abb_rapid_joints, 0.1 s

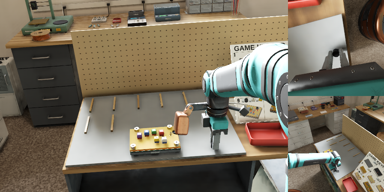R joints 22 5 114 0 60 -90, 617 -229 768, 0 0 -100, -92 38 0, 21. Base. Camera -30 287 1412, 81 -34 -49, -42 -91 -6
MoveAbsJ [22.5,5.4,114.4,0.2,60.2,-90.0], vmax, fine, tool0;
g_MoveTo 21.1;
Set_base [0.0,0.0,0.0];

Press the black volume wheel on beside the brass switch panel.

MoveAbsJ [22.6,4.2,112.7,0.2,63.1,-90.1], vmax, fine, tool0;
g_MoveTo 14.3;
Set_base [0.1,0.0,0.0];
